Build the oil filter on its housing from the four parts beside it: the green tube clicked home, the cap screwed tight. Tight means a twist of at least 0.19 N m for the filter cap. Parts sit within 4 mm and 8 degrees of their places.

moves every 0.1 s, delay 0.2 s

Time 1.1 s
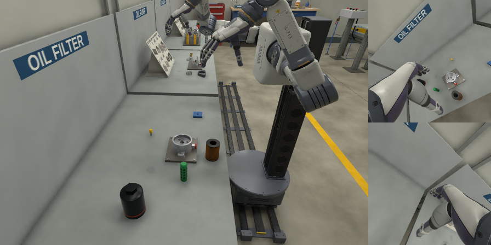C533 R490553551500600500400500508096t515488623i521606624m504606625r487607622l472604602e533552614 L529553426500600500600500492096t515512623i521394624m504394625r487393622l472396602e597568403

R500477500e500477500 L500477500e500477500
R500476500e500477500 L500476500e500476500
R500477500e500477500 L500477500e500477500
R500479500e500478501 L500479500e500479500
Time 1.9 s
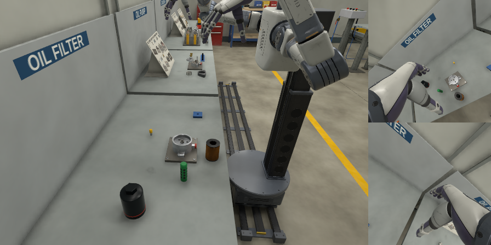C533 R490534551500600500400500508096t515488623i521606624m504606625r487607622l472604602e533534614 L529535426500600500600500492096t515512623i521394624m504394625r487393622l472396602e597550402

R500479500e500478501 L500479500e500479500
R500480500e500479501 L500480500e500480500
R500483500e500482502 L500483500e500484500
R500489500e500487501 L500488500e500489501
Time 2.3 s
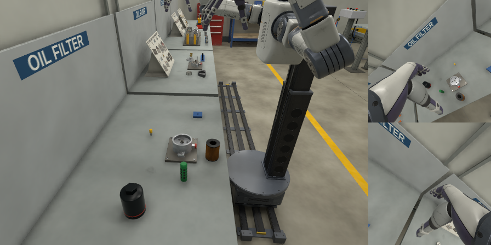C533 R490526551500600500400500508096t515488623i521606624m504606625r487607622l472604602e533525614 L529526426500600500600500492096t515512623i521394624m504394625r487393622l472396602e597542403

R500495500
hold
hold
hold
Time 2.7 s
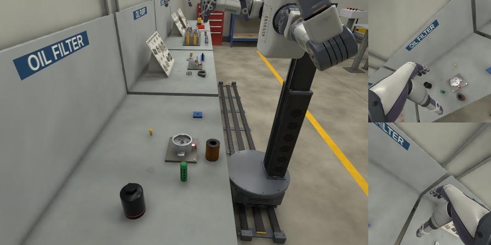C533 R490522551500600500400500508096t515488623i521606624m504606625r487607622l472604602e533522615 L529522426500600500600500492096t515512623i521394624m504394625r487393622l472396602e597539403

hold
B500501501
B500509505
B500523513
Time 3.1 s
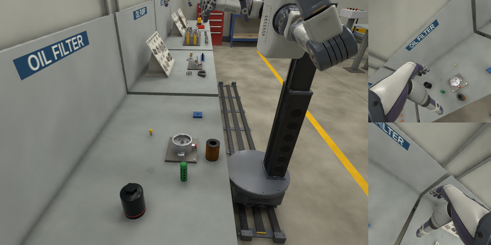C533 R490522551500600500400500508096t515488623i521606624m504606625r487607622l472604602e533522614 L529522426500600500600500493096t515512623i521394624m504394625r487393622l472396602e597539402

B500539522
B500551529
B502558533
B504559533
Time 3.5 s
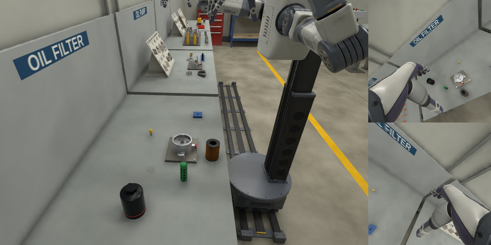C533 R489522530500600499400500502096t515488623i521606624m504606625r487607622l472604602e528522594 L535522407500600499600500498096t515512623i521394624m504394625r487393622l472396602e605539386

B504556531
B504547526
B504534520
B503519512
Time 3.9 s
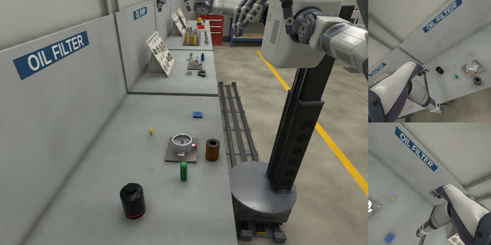C533 R488522490500600500400500493096t515488623i521606624m504606625r487607622l472604602e521522561 L544523373500600500600500507096t515512623i521394624m504394625r487393622l472396602e616539361

hold
hold
hold
hold
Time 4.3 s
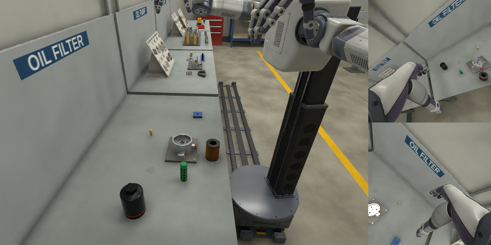C533 R487522483500600500400500491096t515488623i521606624m504606625r487607622l472604602e519522554 L547523367500600500600500510096t515512623i521394624m504394625r487393622l472396602e618539356

hold
hold
hold
hold
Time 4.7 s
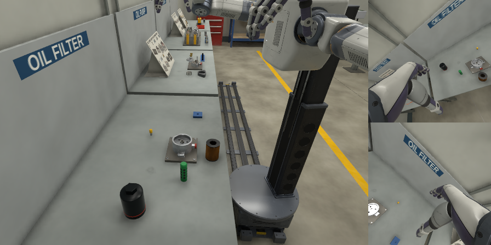C533 R488522484500600500400500491096t515488623i521606624m504606625r487607622l472604602e519522554 L547522367500600500600500510096t515512623i521394624m504394625r487393622l472396602e618539356

hold
hold
hold
hold
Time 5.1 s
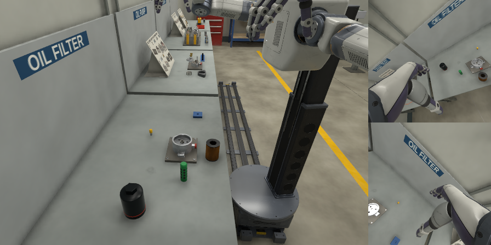C533 R488522484500600500400500491096t515488623i521606624m504606625r487607622l472604602e519522554 L547522368500600500600500510096t515512623i521394624m504394625r487393622l472396602e618539356

Li501500500r500507501l500501500
Li502500500m501500500r500533498l502518507
Lm502500500r502562474l505549500
Li502500500r502556453l507563475
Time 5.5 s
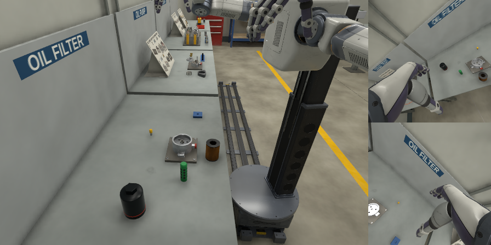C533 R488522484500600500400500491096t515488623i521606624m504606625r487607622l472604602e519522554 L547522368500600500600500510096t515512623i522395624m504394625r487404623l472400604e618539356

Lr503533451l505546453
Lr502508471l503518460
Ll500501479
Ll501500496
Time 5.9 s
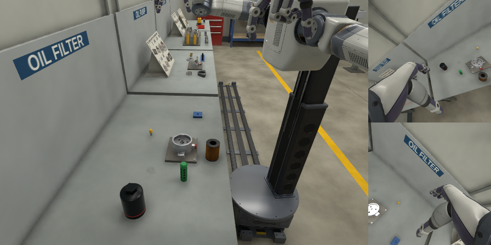C533 R488522484500600500400500491096t515488623i521606624m504606625r487607622l472604602e519522554 L547522368500600500600500510096t515512623i524395624m506394625r490461572l478462567e618539356

L500503500t500499500m500501500r500499496l501499497
L500509500
L499518501t500497501i500504501l500499498
L498527501i500503501m500503500
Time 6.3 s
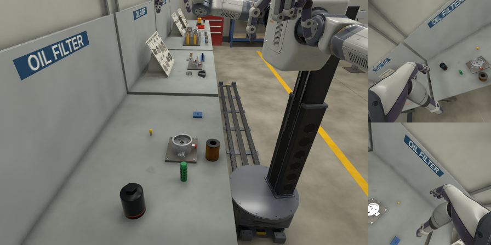C533 R488522484500600500400500491096t515488623i521606624m504606625r487607622l472604602e519522554 L547524368500600500600500510096t515511623i524395624m506394625r490460567l479461561e618540356

L495538504t500494501i500506501m500505500
L491550509m500505500
L486560516t500494500i500505500m500505500
L481565522t500495500i500504500m500505500
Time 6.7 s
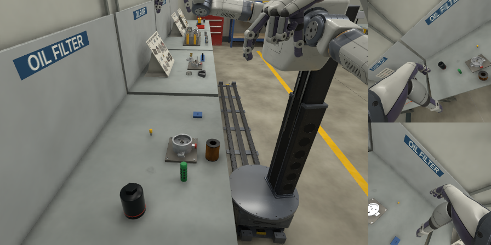C533 R488522484500600500400500491096t515488623i521606624m504606625r487607622l472604602e519522554 L546535369500600500600500510093t515507624i524400626m506398625r490460566l479461560e618549357

L477561526t500495500i500504500m500510500e508532511
L473557530t500495500i500504500m500505500
L469553533t500495500i500510500m501510500
L466550537t500495500m501505500
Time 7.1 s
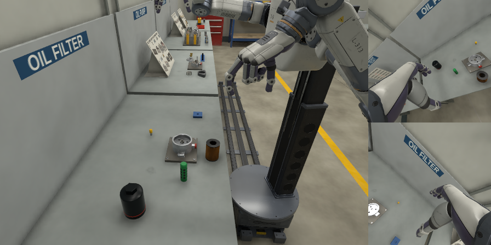C533 R488522484500600500400500491096t515488623i521606624m504606625r487607622l472604602e519522554 L537562379500600500600500510078t515500624i524406626m506408625r490460566l479461560e620567362

L464546538t500489500i500511500m500511500
L464542536t500489500i500502500m500504500r500500499l500500499e476495498
L463539536t500495500i500504500m500505500e463517507
L460536540t500496500i500505500m500505500e452536518
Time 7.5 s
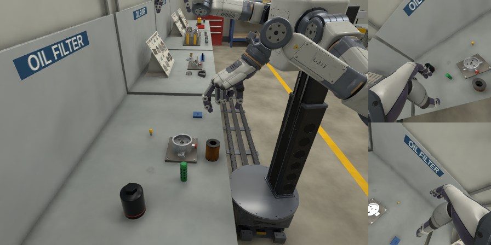C533 R488522484500600500400500491096t515488623i521606624m504606625r487607622l472604602e519522554 L523580393501600499600499509058t515490624i524417626m506417625r490460566l479461560e616563361

L459533543t500491500i500512500m500511500e448540526
L458533545t500490499i500504499m500504499
L459533545t500501500i500502500m500501500
L459532544t500497500i500504500m500504500r500500501l500500501
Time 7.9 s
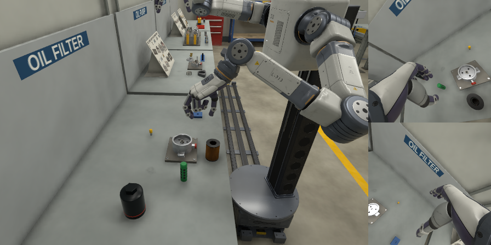C533 R488522484500600500400500491096t515488623i521606624m504606625r487607622l472604602e519522554 L508594409501600500600499509042t515481624i524425626m506425625r490460565l479461559e596578370

L458531543i500505500m500504500
L459530543m500505500
L458530544t500497500i500503500
L458529545t501485497i499508498m500508498r500500498l500500498
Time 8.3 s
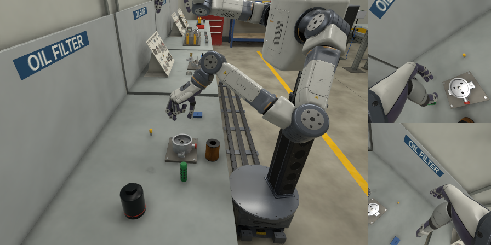C533 R488522484500600500400500491096t515488623i521606624m504606625r487607622l472604602e519522554 L491607426501600500600499509036t515479624i524429625m506428625r490460566l479461560e580589385

L457528544t500499500i500501500m500501500r500500499l501500500
L457529545i500498500
L458531546t499506501r500500501l500500501
L459535545
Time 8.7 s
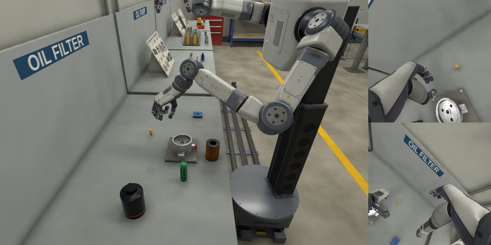C533 R488522484500600500400500491096t515488623i521606624m504606625r487607622l472604602e519522554 L477616442501600500600499509025t516472623i523433625m506432624r490460565l479461559e569593398

L462538540
L472539529
L483536518
L492527506
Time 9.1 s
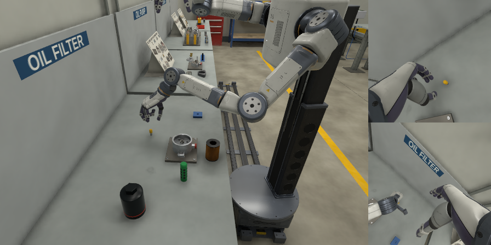C533 R487522484500600500400500491096t515488623i521606624m504606625r487607622l472604602e519522554 L460632461501600500600499509033t515477624i524429625m506430625r490460566l479461560e556593420

L497517499
hold
L500504498
L500501499
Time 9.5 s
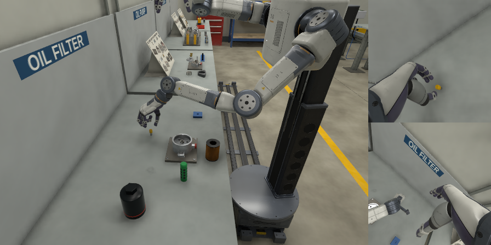C533 R488522484500600500400500491096t515488623i521606624m504606625r487607622l472604602e519522554 L458639462500600500600500509033t515477624i524429625m506430625r490460566l478461560e555594424

hold
Lt500498500i500501500m500502500
L499506501t500497500m500501500
L498514503t500499500
L499520504t500496500i500504500m500505500
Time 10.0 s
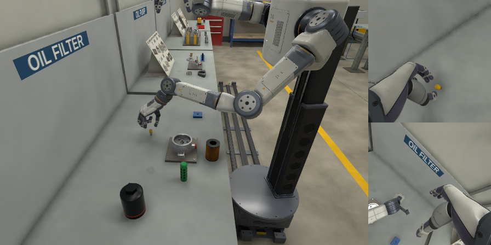C533 R488522484500600500400500491096t515488623i521606624m504606625r487607622l472604602e519522554 L458640462500600500600500509032t515477624i524429625m506430625r490460566l478461560e555594424

L500519503t500496500
L500514501i500504500
L500507500t500497500i500504500m500505500
Lt500497500i500504500m500505500
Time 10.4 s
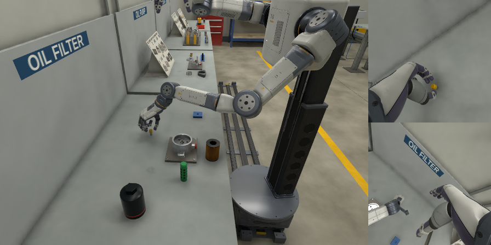C533 R488522484500600500400500491096t515488623i521606624m504606625r487607622l472604602e519522554 L458647463500600500600500509023t515472624i524433625m506435625r490460566l478461560e556595427

Lt500497500i500504500m500505500
Lt500497500i500504500m500505500
Lt500497500i500504500m500505500
Lt500496500i500504500m500505500
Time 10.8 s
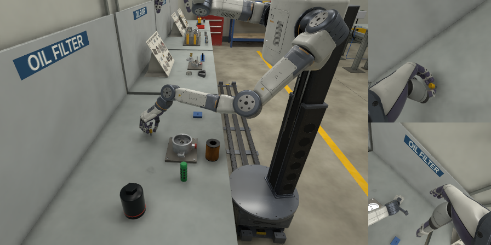C533 R488522484500600500400500491096t515488623i521606624m504606625r487607622l472604602e519522554 L458648463500600500600500509015t515469624i524438625m506440625r490460566l478461560e556595427

L500500499t500501500i500505500m500501500
Li500505500
Li500505500m500499499
Lt500496499i500500499m500502499
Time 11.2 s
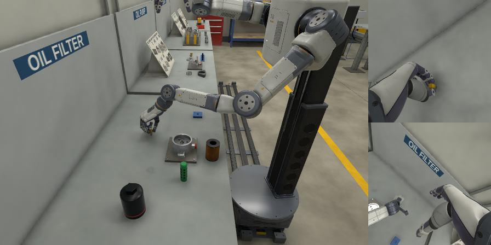C533 R488522484500600500400500491096t515488623i521606624m504606625r487607622l472604602e519522554 L458648463500600500600500510010t515468625i524443625m506443626r490460566l478461560e556595427

Lt500491498i499501499m500504499r500499498l500500498
Lt500493498i499499499m500503499r500500497l501500497
Lt500495499i499501500
Lt500495499i500503499m499503498r500500497l501500497
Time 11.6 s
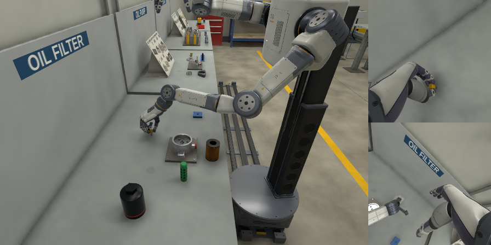C533 R488522484500600500400500491096t515488623i521606624m504606625r487607622l472604602e519522554 L457648463500600500600500510009t515468624i524444625m507444625r490460566l478461559e556595427

Lm499504499r500500497
Ll500499498
Lt501494499r499499498l500499498
L503498498e501500493
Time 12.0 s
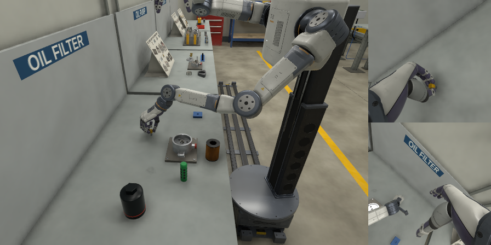C533 R488522484500600500400500491096t515488623i521606624m504606625r487607622l472604602e519522554 L458648463500600500600500510008t515467624i524444625m506444625r491460561l479461556e556595427

L512490491r500499498
L522481482t500494498m500504498r500499498l500499499
L533474473t500493498
L539470468499500500500i499503499l500499499
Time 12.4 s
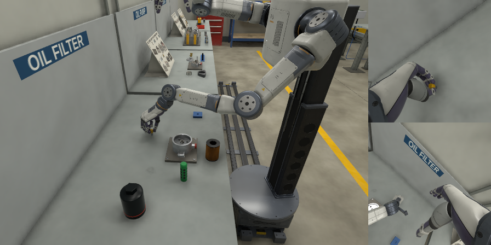C533 R487522484500600500400500491096t515488623i521606624m504606625r487607622l472604602e519522554 L460645461500600500600500510008t516467625i524444625m506444626r490459559l479460554e559597421

L542469465t500492498m500505498r500499498l500500499
L542469464499500500500l500500498
L543471464
L542477467r500499499l500499499e532492459
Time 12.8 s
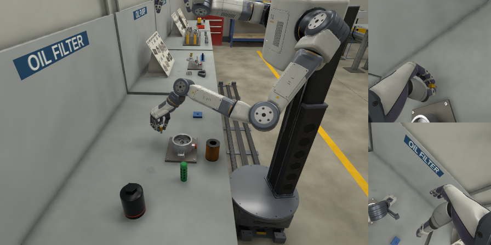C533 R488522484500600500400500491096t515488623i521606624m504606625r487607622l472604602e519522554 L475634449499600499600501510008t516466624i524444625m506444625r490458558l478459553e571598404

L538489471
L530501476
L519512485
L508517493
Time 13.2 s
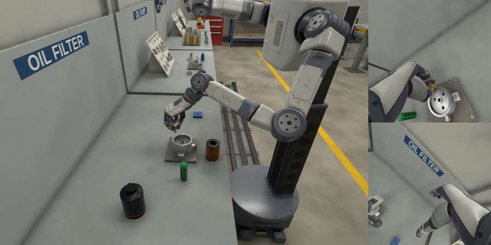C533 R488522484500600500400500491096t515488623i521606624m504606625r487607622l472604602e519522554 L491627436499600498600501510007t516466624i524444625m506444626r490457556l478458551e583596390

L502516498
L500511500499500500500
hold
hold
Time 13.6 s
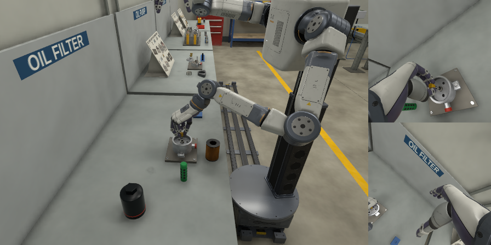C533 R488522484500600500400500491096t515488623i521606624m504606625r487607622l472604602e519522554 L494632434499600499600501510007t516466624i524444625m506444626r490457556l478458551e587597389

hold
hold
Lt499492498m500505497
hold
hold
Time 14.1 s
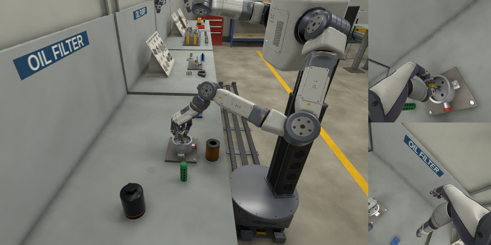C533 R488522484500600500400500491096t515488623i521606624m504606625r487607622l472604602e519522554 L495633434499600498600501510007t516466624i524444625m506444626r490457556l478458551e587597390

L501500503499500499500
L501500505498500499500
L501500505
hold
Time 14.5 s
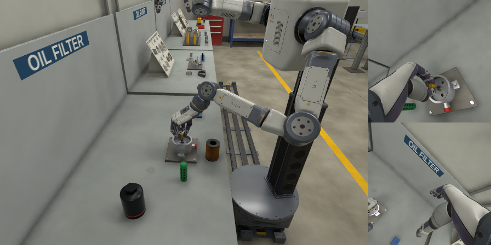C533 R488522484500600500400500491096t515488623i521606624m504606625r487607622l472604602e519522554 L495633434500600497600500510008t516466625i524444625m506444625r490457556l478458551e586597390

hold
hold
hold
L499501500501500499500
L499502500502500498500
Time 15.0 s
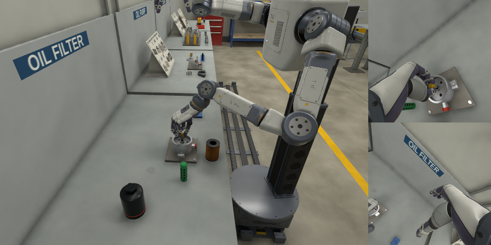C533 R488522484500600500400500491096t515488623i521606624m504606625r487607622l472604602e519522554 L495633435500600496600500510008t516466625i524444625m506444625r490457556l478458551e586598391

L499502499502500498500
L500503499
L500504500
L500505500
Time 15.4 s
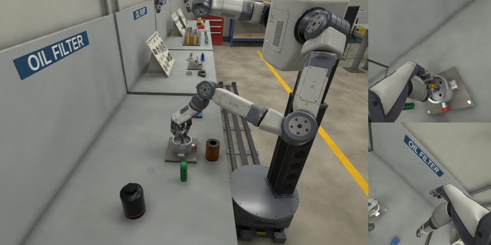C533 R488522484500600500400500491096t515488623i521606624m504606625r487607622l472604602e519522554 L495634435502600498600498510008t516466625i524444625m506444625r490457556l478458551e586597391

L500505501
L500505500
hold
hold
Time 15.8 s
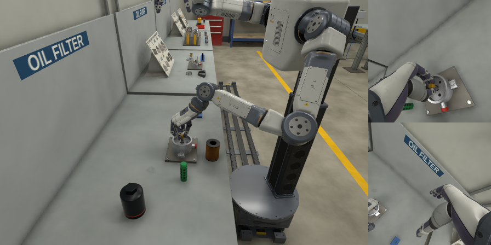C533 R488522484500600500400500491096t515488623i521606624m504606625r487607622l472604602e519522554 L495636435502600498600498510008t516466625i524444625m506444625r490457556l478458551e586598391

hold
L500504500
L500507500
L500508500
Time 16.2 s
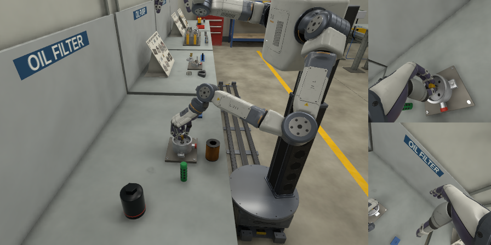C533 R488522484500600500400500491096t515488623i521606624m504606625r487607622l472604602e519522554 L495636435502600498600498510008t516466625i524444625m506444625r490457556l478458551e586598391

L500505500t499494498i500502499m500504498
Lt500498500i500501500m500501500
L500500500t500501500i500499500m500499500
L500498500t500503500i500496500m500497500
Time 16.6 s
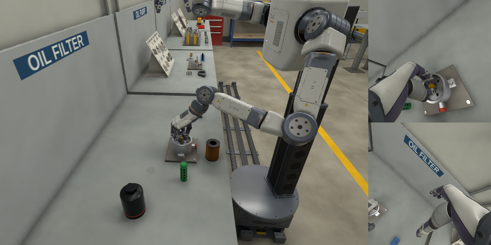C533 R488522484500600500400500491096t515488623i521606624m504606625r487607622l472604602e519522554 L495639435502600498600498510008t515467625i524444625m506444625r490457556l478458551e587599392

L500496498t500500499i500499500m500500499
L500491487500498501500t500501500i500498500m500498500
L502486473501496501500t500505500i500494500m500493500r500500501l500500501
L503481458501494501500t500514500i500484500m500484500r500502503l501502503
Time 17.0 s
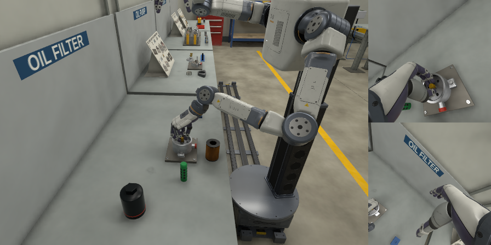C533 R488522484500600500400500491096t515488623i521606624m504606625r487607622l472604602e519522554 L495638435502600498600498510012t515469624i524442625m506443625r490457556l478458551e587598391

L503477447501492500500t500503500i500493500m500493500r500501503l501503504
L502476442500491500500t500509499i500489500m500489500r500502506l500501504
L501477440500491501500t500505500l500501502e514475472
L502481443500492501500r500500504l500500502
